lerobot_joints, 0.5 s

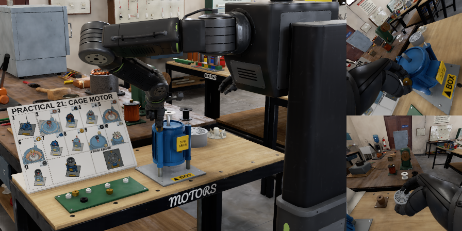R joints 41 70 -64 114 31 -28 102, 526 -223 1022, 23 67 -71, 95 -32 0, 35, tips 13 15 104, 20 63 105, 5 63 105, -8 34 56, -18 33 50. L joints 87 50 -123 119 28 -40 72, 456 132 951, 0 0 -100, -86 51 0, 14, tips 13 -24 104, 21 -50 106, 6 -50 105, -9 -35 47, -18 -35 43. Torso joints 844. Base. Camera -796 942 1412, 79 -55 -27, -57 -82 -1
{"right_j1.pos": 40.6, "right_j2.pos": 70.1, "right_j3.pos": -64.1, "right_j4.pos": 114.4, "right_j5.pos": 31.1, "right_j6.pos": -27.6, "right_j7.pos": 102.1, "right_grip.pos": 43, "right_thumb_x.pos": 12.5, "right_thumb_y.pos": 15.5, "right_thumb_z.pos": 104.1, "right_index_x.pos": 19.5, "right_index_y.pos": 62.8, "right_index_z.pos": 105.1, "right_middle_x.pos": 5.3, "right_middle_y.pos": 62.6, "right_middle_z.pos": 105.2, "right_ring_x.pos": -8.1, "right_ring_y.pos": 33.6, "right_ring_z.pos": 55.5, "right_little_x.pos": -17.9, "right_little_y.pos": 32.7, "right_little_z.pos": 50.2, "left_j1.pos": 87.1, "left_j2.pos": 49.7, "left_j3.pos": -122.6, "left_j4.pos": 119.2, "left_j5.pos": 28.4, "left_j6.pos": -40.5, "left_j7.pos": 72.0, "left_grip.pos": 17, "left_thumb_x.pos": 12.9, "left_thumb_y.pos": -23.9, "left_thumb_z.pos": 104.5, "left_index_x.pos": 20.9, "left_index_y.pos": -50.5, "left_index_z.pos": 105.8, "left_middle_x.pos": 5.5, "left_middle_y.pos": -50.2, "left_middle_z.pos": 105.0, "left_ring_x.pos": -8.8, "left_ring_y.pos": -35.4, "left_ring_z.pos": 47.3, "left_little_x.pos": -18.3, "left_little_y.pos": -35.4, "left_little_z.pos": 42.5, "t1.pos": 844.0, "forward.pos": 0.0, "left.pos": 0.0, "turn_left.pos": 0.0}

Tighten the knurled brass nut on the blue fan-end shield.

{"right_j1.pos": 40.6, "right_j2.pos": 70.0, "right_j3.pos": -64.1, "right_j4.pos": 114.3, "right_j5.pos": 31.2, "right_j6.pos": -27.6, "right_j7.pos": 102.1, "right_grip.pos": 43, "right_thumb_x.pos": 12.5, "right_thumb_y.pos": 15.7, "right_thumb_z.pos": 104.1, "right_index_x.pos": 19.5, "right_index_y.pos": 62.8, "right_index_z.pos": 105.1, "right_middle_x.pos": 5.2, "right_middle_y.pos": 61.7, "right_middle_z.pos": 105.5, "right_ring_x.pos": -8.1, "right_ring_y.pos": 33.7, "right_ring_z.pos": 55.5, "right_little_x.pos": -17.4, "right_little_y.pos": 32.7, "right_little_z.pos": 49.7, "left_j1.pos": 87.1, "left_j2.pos": 49.7, "left_j3.pos": -122.6, "left_j4.pos": 119.2, "left_j5.pos": 28.5, "left_j6.pos": -40.5, "left_j7.pos": 72.0, "left_grip.pos": 27, "left_thumb_x.pos": 12.7, "left_thumb_y.pos": -19.6, "left_thumb_z.pos": 104.5, "left_index_x.pos": 20.6, "left_index_y.pos": -53.7, "left_index_z.pos": 105.7, "left_middle_x.pos": 5.6, "left_middle_y.pos": -54.5, "left_middle_z.pos": 105.1, "left_ring_x.pos": -9.0, "left_ring_y.pos": -35.6, "left_ring_z.pos": 47.2, "left_little_x.pos": -18.0, "left_little_y.pos": -35.5, "left_little_z.pos": 42.3, "t1.pos": 844.0, "forward.pos": 0.0, "left.pos": 0.0, "turn_left.pos": 0.0}
